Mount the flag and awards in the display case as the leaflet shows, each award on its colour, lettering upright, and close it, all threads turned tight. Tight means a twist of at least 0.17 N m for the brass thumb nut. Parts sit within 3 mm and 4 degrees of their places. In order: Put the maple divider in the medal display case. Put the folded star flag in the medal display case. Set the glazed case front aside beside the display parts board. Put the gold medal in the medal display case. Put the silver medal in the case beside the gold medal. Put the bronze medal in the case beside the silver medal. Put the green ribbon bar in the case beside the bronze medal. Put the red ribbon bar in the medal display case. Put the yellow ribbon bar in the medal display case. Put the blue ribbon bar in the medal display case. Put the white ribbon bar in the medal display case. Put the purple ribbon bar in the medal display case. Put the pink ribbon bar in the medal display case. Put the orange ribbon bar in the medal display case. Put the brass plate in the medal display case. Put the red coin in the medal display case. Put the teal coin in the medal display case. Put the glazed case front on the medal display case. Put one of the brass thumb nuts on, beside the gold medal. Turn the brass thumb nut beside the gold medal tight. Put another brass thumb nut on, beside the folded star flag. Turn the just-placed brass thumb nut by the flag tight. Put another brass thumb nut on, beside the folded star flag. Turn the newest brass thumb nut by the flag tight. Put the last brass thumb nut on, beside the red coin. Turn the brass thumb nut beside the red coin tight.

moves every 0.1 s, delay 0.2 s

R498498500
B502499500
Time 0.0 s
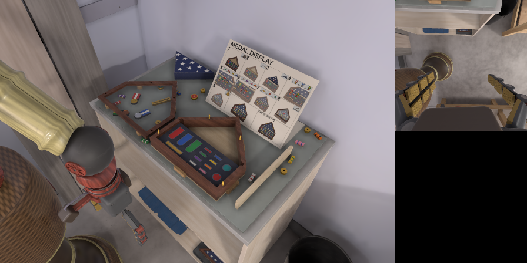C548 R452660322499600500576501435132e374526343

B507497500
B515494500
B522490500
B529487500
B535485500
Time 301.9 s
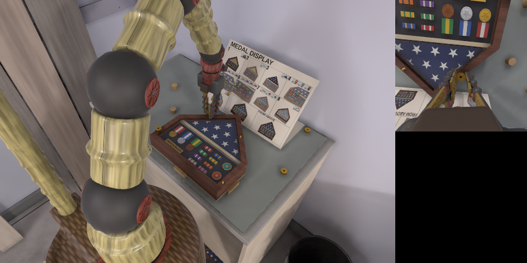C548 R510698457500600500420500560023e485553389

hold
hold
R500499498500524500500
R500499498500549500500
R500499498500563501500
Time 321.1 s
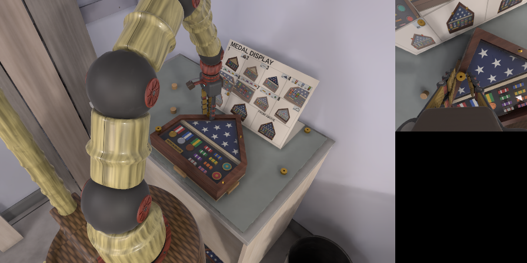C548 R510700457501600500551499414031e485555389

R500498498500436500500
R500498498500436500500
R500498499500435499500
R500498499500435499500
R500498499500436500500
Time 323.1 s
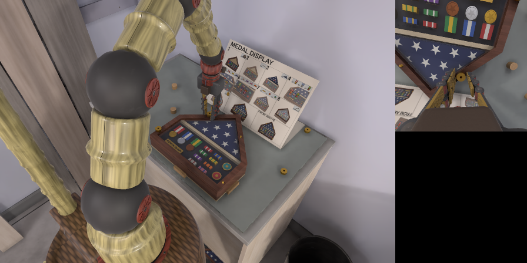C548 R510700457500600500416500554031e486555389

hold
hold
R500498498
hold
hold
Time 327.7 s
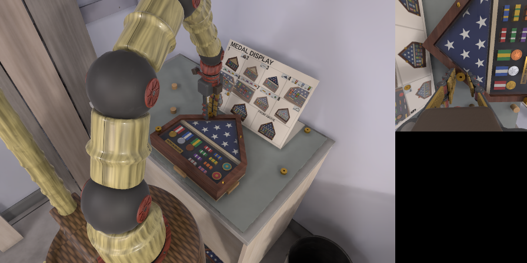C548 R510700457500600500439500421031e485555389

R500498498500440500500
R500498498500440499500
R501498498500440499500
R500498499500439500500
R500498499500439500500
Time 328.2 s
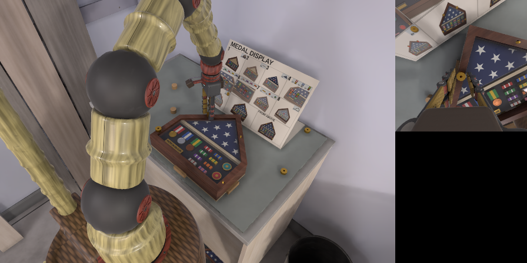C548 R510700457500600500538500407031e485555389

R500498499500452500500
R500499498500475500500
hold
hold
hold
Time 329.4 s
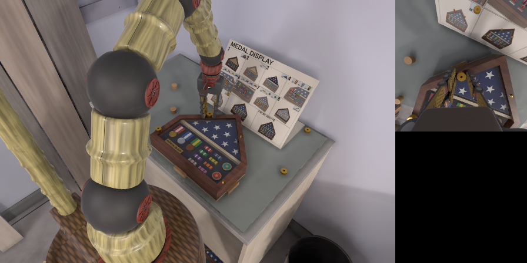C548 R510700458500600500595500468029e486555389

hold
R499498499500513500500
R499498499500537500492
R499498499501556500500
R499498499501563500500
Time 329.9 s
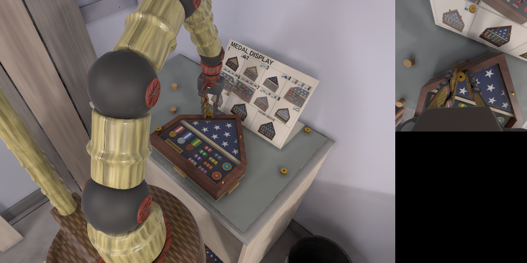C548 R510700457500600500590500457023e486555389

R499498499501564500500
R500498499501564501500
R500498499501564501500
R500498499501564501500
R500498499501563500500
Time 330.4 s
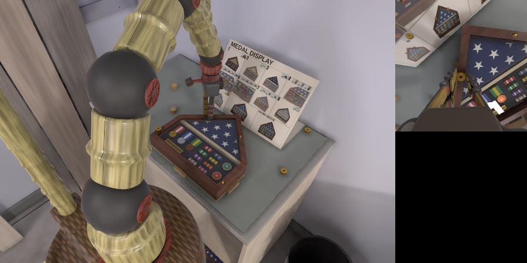C548 R510700457501600500516500401022e485555389

R500498499501563500500
R500498498501557500500
R500498498501547500500
R500497498500532501500
R500497497500516501500
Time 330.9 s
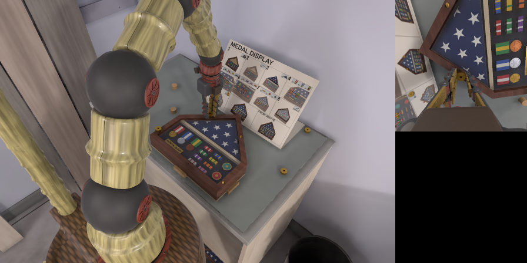C548 R510701458501600500416501446023e485555389

hold
hold
hold
hold
R500497498500501500490
R500497498500507500500
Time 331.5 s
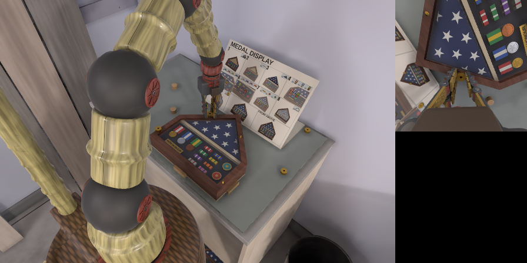C548 R510701458500600500406500465023e486555389

R500497498500512500500
R500497498500510500500
hold
hold
hold
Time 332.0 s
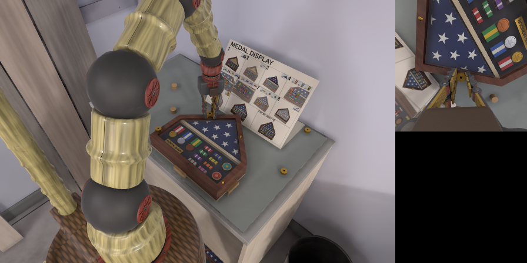C548 R510701457500600500403500476022e486555389

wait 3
R500496499
R500495499
hold
hold
R500495499500510500500
R500495499500518500500
R500495499500516500500
hold
hold
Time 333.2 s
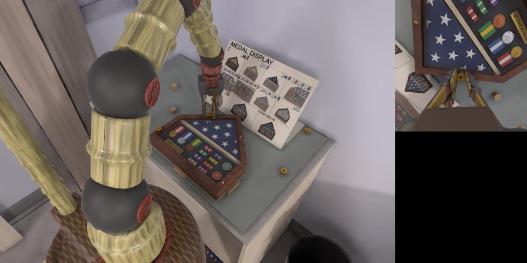C548 R510701458500600500401500487023e486555389

hold
R500495498500507500500
R500495498500513500500
R500495498500511500500
hold
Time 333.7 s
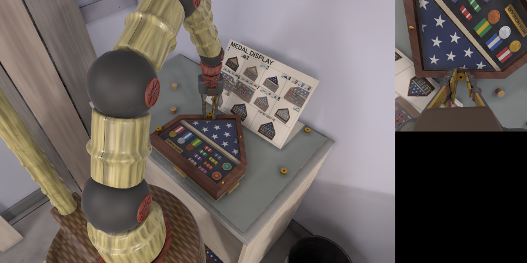C548 R510701458500600500400500496022e485555389

hold
R500498498500500500500
hold
hold
hold
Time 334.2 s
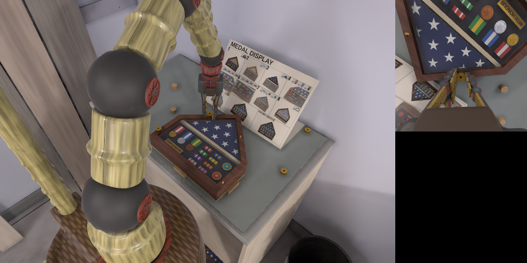C548 R510701458500600500400500505022e486555389

R500498498500500500510
R500498498500500500509
hold
hold
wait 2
R500498499500499500500
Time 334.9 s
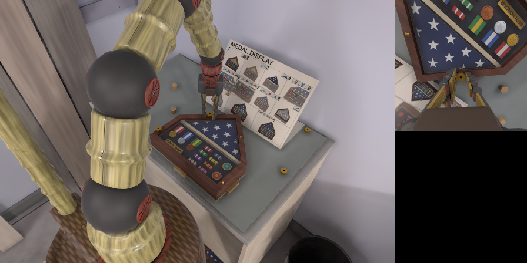C548 R510701458500600500400500505027e486555389

R500497499500483500500
R500496498500462500500
R500496498500448499500
R501497498500445499500
R500498498500444500500
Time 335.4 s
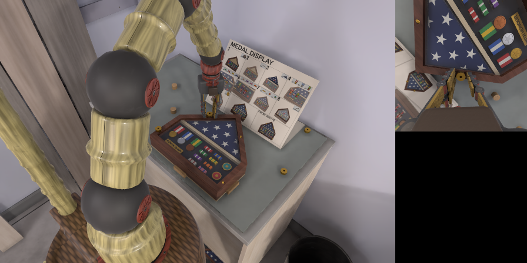C548 R510700457500600500404500472031e486555389

R500498498500444500500
R500498499500444500500
R500498499500445500500
R500498499500461500500
R500498498500482500500
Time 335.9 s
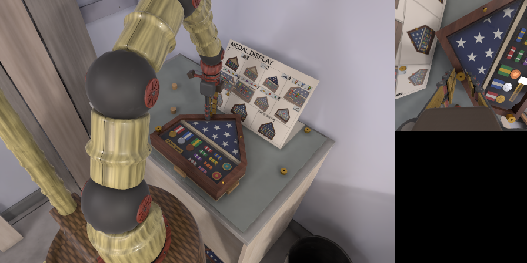C548 R510700457500600500470500405031e485555389

hold
hold
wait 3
R500499499
R500500499
hold
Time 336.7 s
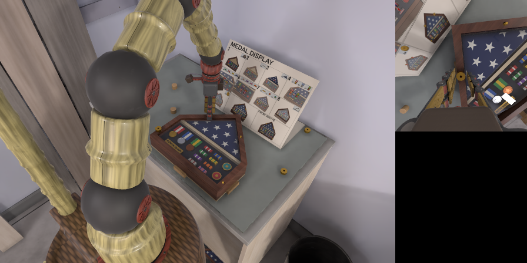C548 R510700457500600500494500400031e485555389

hold
hold
R500498498500500500481
hold
hold
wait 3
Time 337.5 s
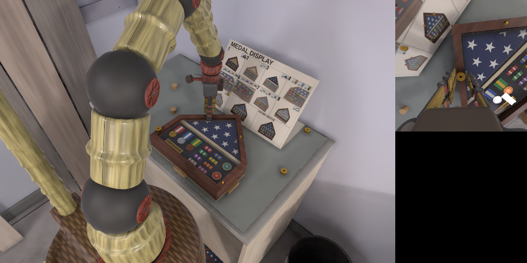C548 R510700457500600500494500400030e486555389

hold
hold
R500498499500503500500
R500498499500509500500
R500498499500512500500
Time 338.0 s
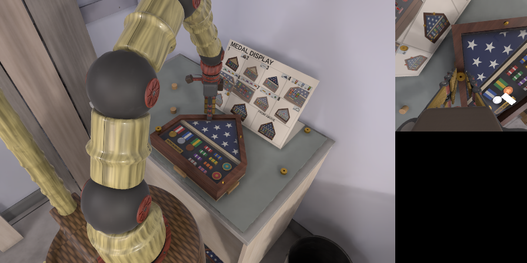C548 R510700457500600500495500400022e486555389

R501498499501509500500
hold
hold
R501497498500510500500
R501497498500518500500
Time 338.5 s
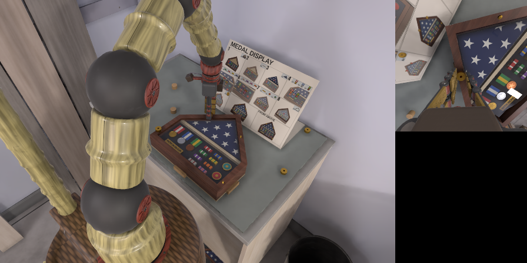C548 R510700457500600500483500402022e486555389

R501497498500516500500
hold
hold
hold
R500497498500501499511
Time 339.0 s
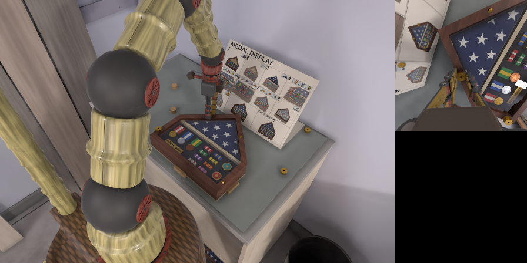C548 R510700458499600500466500406022e486555389

hold
hold
hold
hold
hold
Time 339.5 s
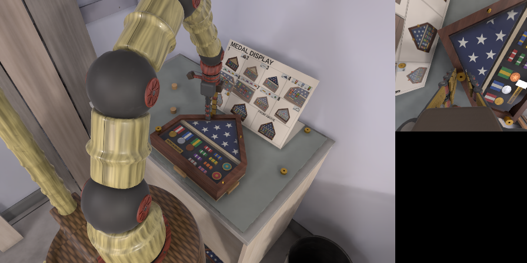C548 R510700457500600500465500406030e485555389

R500495499
R500487499
R508481497501494500500
R520480493502484501500
R537483486504475501500
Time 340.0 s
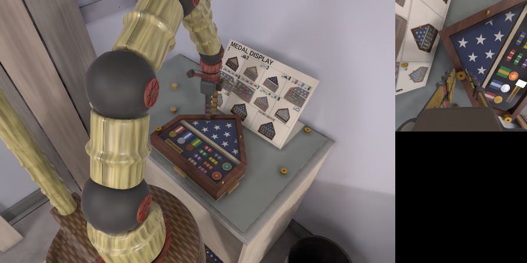C548 R510697458500600500466500406033e485554388

R553485480505470500500
R563487475505470499500
R565490473504472499500
R564491472504474499500
R563493472503475498500
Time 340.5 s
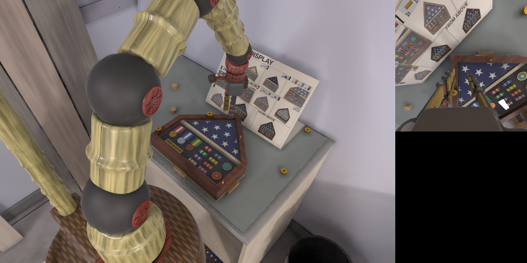C548 R529691450498600506505507400033e494549379

R563493471503476497500
R563494471503477497500
R564495472504478497500
R565496473504478497500
R565497475504477497500
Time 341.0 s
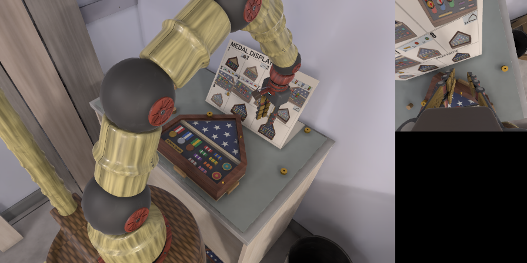C548 R565688435496599513550513414033e510550370

R566497477504475496500
R567499482505473495500
R567501488506470494500
R561505502507466493500
R552510521508461492500
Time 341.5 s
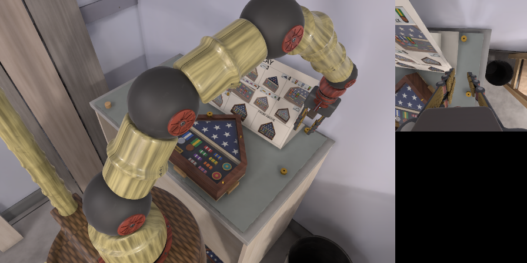C548 R598687424494598519582516445033e528559362

R534517539509460491500
R513525553509463490500
R497529555508469490500
R489531546506476492500
R489528530505485494500
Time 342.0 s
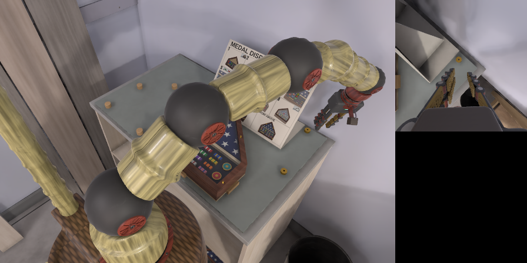C548 R618696439491596528599507507033e544582367

R492524516503493497500
R495515507
hold
hold
hold
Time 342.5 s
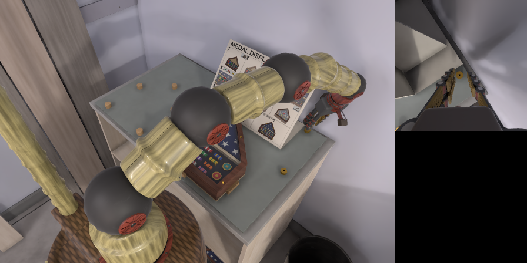C548 R616708450491595531597500526033e544595374

hold
hold
hold
R497498500
hold
R497498500
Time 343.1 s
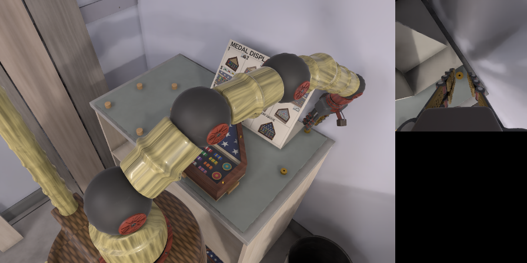C548 R616708450491595531597500526033e544595374

hold
hold
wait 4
R497504498
R496511497
R496516496
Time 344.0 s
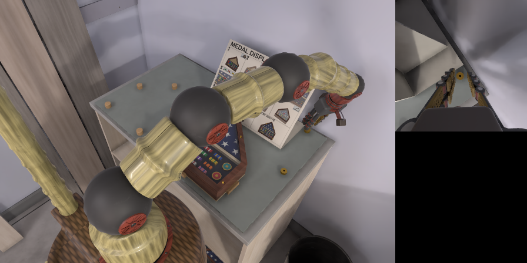C548 R615708451492595531597500526033e544595374

R498514498
R499510499
R498507499500500500486
hold
hold
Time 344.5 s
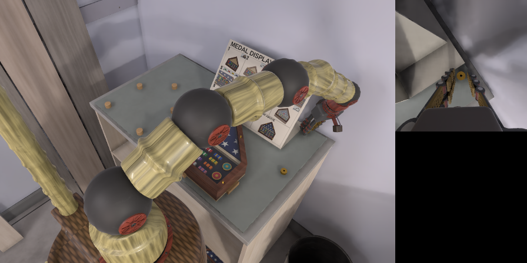C548 R614716450491595531597500526033e545599375

hold
hold
R499498500
hold
hold
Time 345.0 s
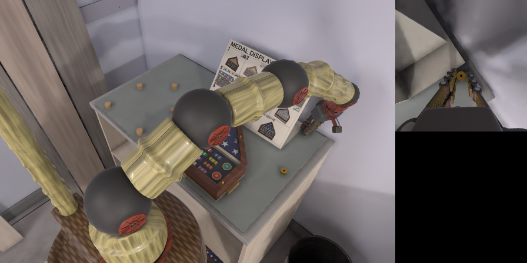C548 R614716450491595531597500526023e545600375

R499497499
R499491496500499499495
R500485491500496499500
R502481475498488498500
R501483457496479497500
R492481445496471497500
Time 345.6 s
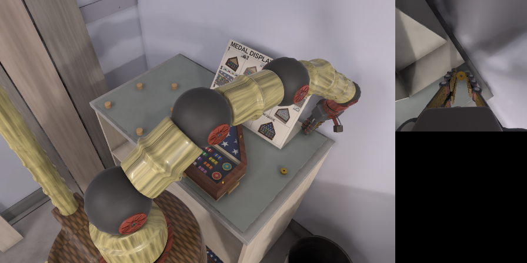C548 R615714449492595531596499528023e545597374

R478479441495466497500
R458478450495464498500
R441479464495465499500
R430482481496467500500
R427484492497469501500
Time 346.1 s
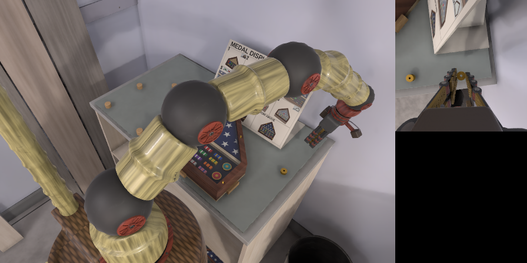C548 R607705424485597520572497570023e542581364

R426486501497471502500
R426486506498471503500
R426487511499471504500
R428487513499470505500
R435490514500469506500
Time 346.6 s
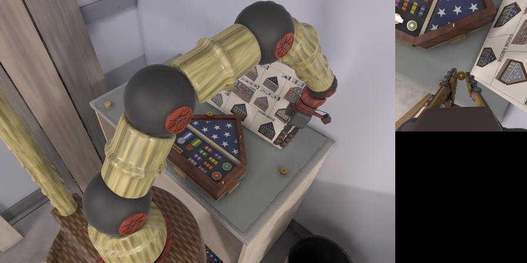C548 R572698421478597505527501596023e524563366

R446492514500470506500
R463496510501476506500
R477500506501483505500
R490501501501491503500
R497500500500496501500
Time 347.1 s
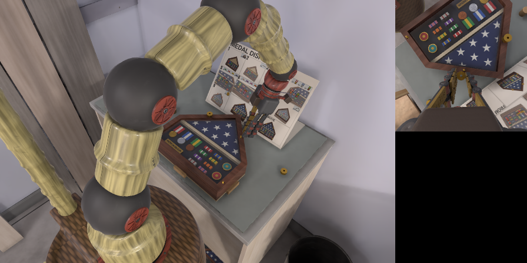C548 R544694427471596493481502598023e512558374

R500498499
hold
hold
hold
hold
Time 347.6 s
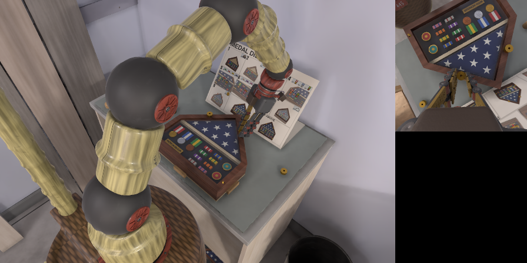C548 R541694428469595490469500595023e511559376

R501498498
hold
R501498498
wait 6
R499501499
R498503500
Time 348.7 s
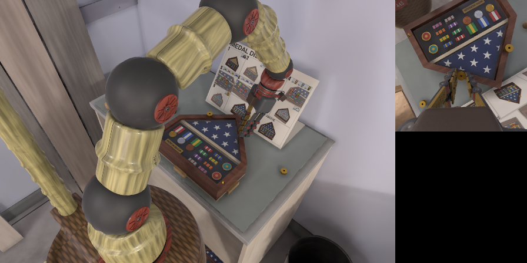C548 R541694428469595490469500595023e511559376

R498504499
R500503499
R500503498
R500503498
R500502499
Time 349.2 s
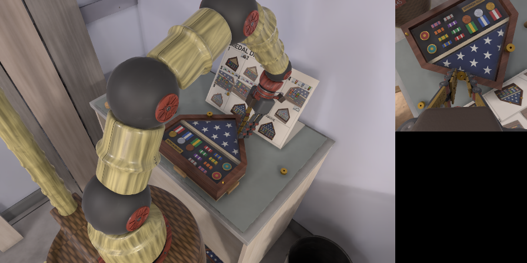C548 R540697429469595490469500595023e512560376

R500502499
R500501498
hold
hold
R500498499
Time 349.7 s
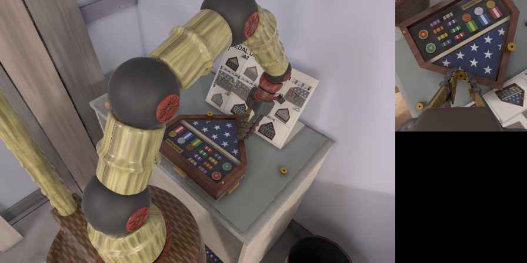C548 R540698429469595490469500595023e512561377

hold
hold
hold
R500499499500500500510
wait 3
R500498498
hold
R500498498501498498500
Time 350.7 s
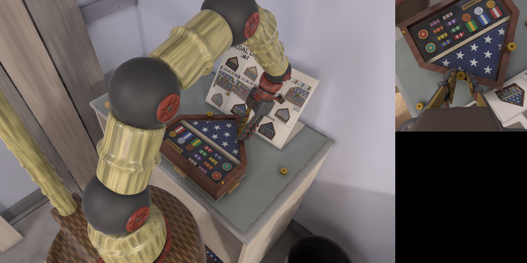C548 R541698429469594490469500595032e512562377

R499500498503494494500
R497501498505488489500
R495501497508481484500
R495500498509479483500
R496498498509482485500
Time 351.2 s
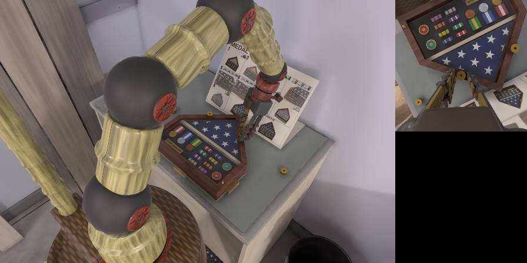C548 R541698429474596490464500593033e509559376

R498499498507487490500
R500499499504493495500
hold
hold
hold
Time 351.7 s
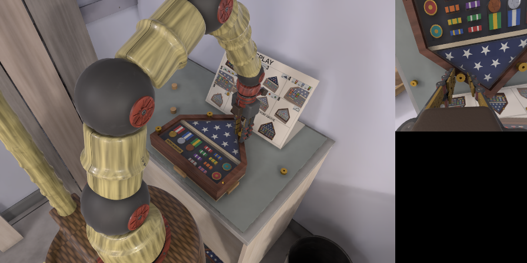C548 R538699428500600500438500579033e499552371

hold
hold
R500498498
R500498498
hold
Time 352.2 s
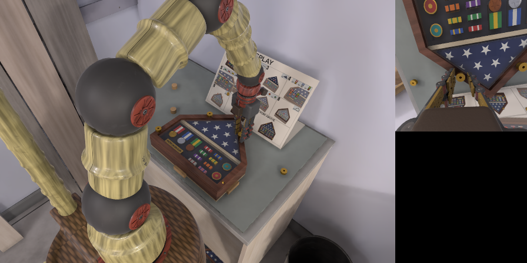C548 R539699428500600500438500579033e499552371

R500498498
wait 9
R501498499
hold
hold
hold
R500499498500500500486
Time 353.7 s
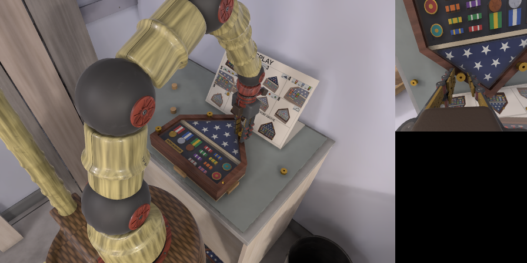C548 R539699428500600500438500579033e499552371

hold
hold
R501498499
hold
hold
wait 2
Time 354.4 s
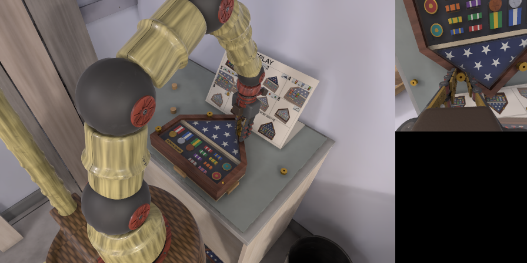C548 R539699428500600500438500579023e499552371

R500498498500504500495
R500498498500525500500
R500498498500547500500
R500498498500560500500
R500498498501564500500
R500498498501564500500
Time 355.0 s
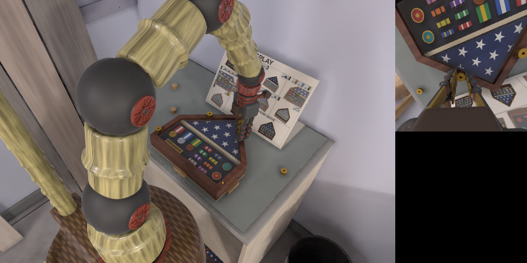C548 R539699428500600500457500590023e499552371

R500498498500564501500
R500498498500564501500
R500498497500564501500
R499498497500564500500
R499498497500564500500
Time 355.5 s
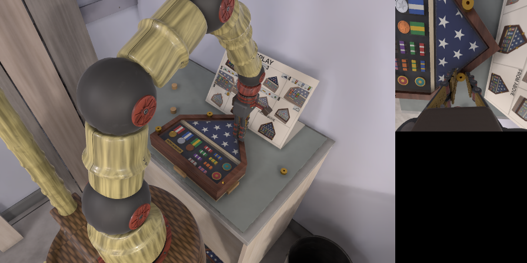C548 R539699428500600500569500572023e499552371

R499498497500564501500
R499498498501563501500
R499498498501563501500
R499498498500564501500
R499498498500564501500
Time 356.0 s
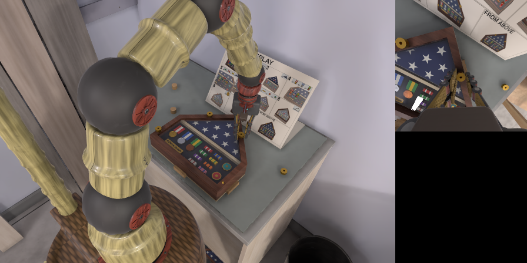C548 R539700428500600500595500470023e499552371

R499498498500564501500
R499498499501563501500
R499498499501564501500
R499498499501564500500
R499498499501564500500
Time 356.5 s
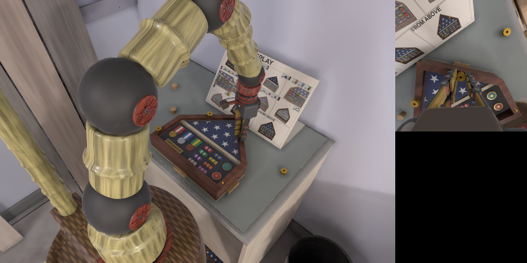C548 R539700428500600500526500403023e499552372

R499498499501563500500
R499498499501563501500
R500498499501564501500
R500498499501564501500
R500498499501564500500
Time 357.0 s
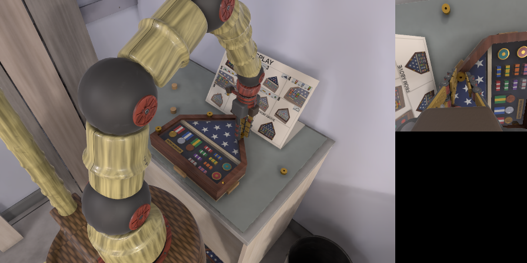C548 R539700428500600500419500442023e499552372

R500498499500560500510
R500498499500539500508
R500498499500516500500
hold
R500498498
